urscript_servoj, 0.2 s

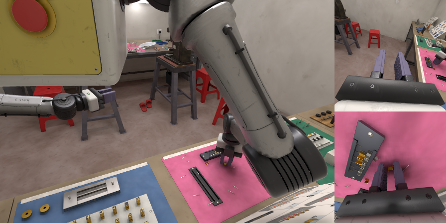R joints -34 28 17 99 35 -72 17, 174 -495 21, 0 0 -100, -47 -88 0, 18. L joints 28 32 -85 107 -83 -25 116, 371 -43 221, 56 -83 0, -83 -56 0, 24. Torso joints 546. Base. Camera -339 -189 554, 86 -11 -51, -10 -99 3
servoj([-0.6019, 0.4970, 0.2984, 1.7328, 0.6035, -1.2625, 0.2985]) # right
rq_move(206) # right
servoj([0.4846, 0.5577, -1.4835, 1.8696, -1.4556, -0.4323, 2.0306]) # left
rq_move(191) # left
set_torso([0.546])
set_base([0.000, 0.000, 0.0000])

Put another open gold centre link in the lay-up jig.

servoj([-0.5990, 0.4952, 0.2956, 1.7250, 0.6014, -1.2560, 0.2958]) # right
set_base([0.000, 0.000, 0.0003])
